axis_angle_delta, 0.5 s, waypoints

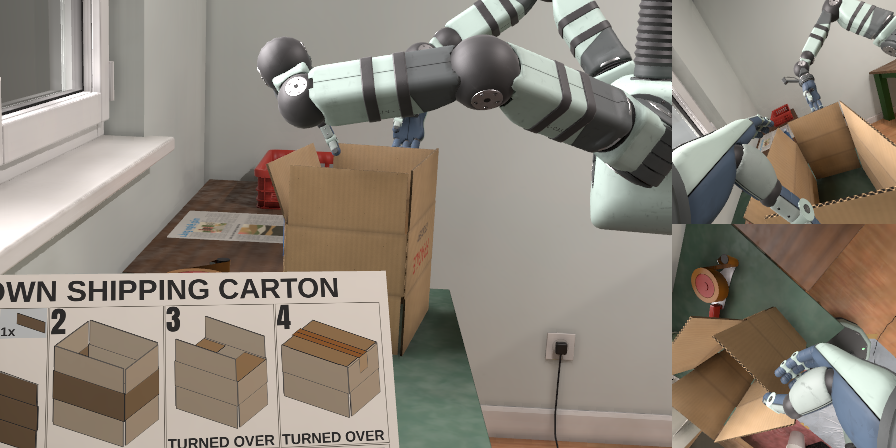R 465 -46 1049, 0 99 -17, 0 -17 -99, 23, tips 12 21 105, 17 57 105, 4 57 105, -10 58 102. L 514 228 1085, -30 -46 -84, -37 86 -34, 81, tips 12 31 89, 18 -110 90, 3 -111 91, -10 -111 87. Base. Camera 172 1653 1274, 22 -95 -22, -97 -23 4

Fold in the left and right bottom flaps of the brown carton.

right position: 0.1 0.8 -1.0; rotation: 0.65 0.69 -0.33 0.1; gripper: 2.4; thumb: 0.0 -0.1 0.0; index: 0.0 0.0 0.0; middle: 0.0 0.1 0.0; ring: 0.0 0.0 0.0
left position: 0.5 -2.1 -3.1; rotation: -0.03 -0.84 -0.55 19.8; thumb: 0.0 0.0 0.0; index: 0.0 0.0 0.0; middle: 0.0 0.0 0.0; ring: 0.0 0.1 0.0
base: 0.0 0.0 0.0
